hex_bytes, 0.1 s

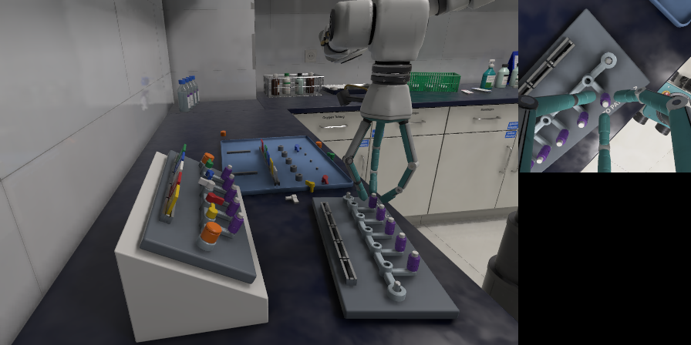R 211 268 537, -1 100 0, 96 1 27, 27, tips 0 -20 199, 17 10 199, -18 10 199. Base. Camera 326, -1 38 92, 100 2 0

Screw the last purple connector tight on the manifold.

8068028297F6808709D85800800800800800800800800800800800800
